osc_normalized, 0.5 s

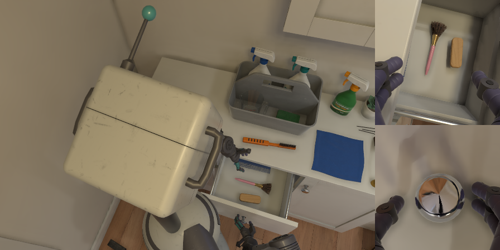R 244 -43 662, 30 75 -59, -63 62 47, 54, tips 0 -33 96, 8 32 96, -8 33 96. L 321 124 868, 41 -30 -86, -59 -81 0, 55, tips 0 34 96, 8 -33 97, -8 -33 97. Camera 15 -192 1973, 15 45 -88, 90 -44 -7

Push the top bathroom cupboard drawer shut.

[0.437, 0.439, -0.003, 0.000, 0.000, 0.000, -0.31, 0.000, 0.000, 0.000, 0.000, 0.000, 0.000, 0.000, 0.000, 0.000, 0.000, 0.001, 0.000, 0.000, 0.000, 0.000, -0.34, 0.000, 0.000, 0.000, 0.000, 0.000, 0.000, 0.000, 0.000, 0.000]
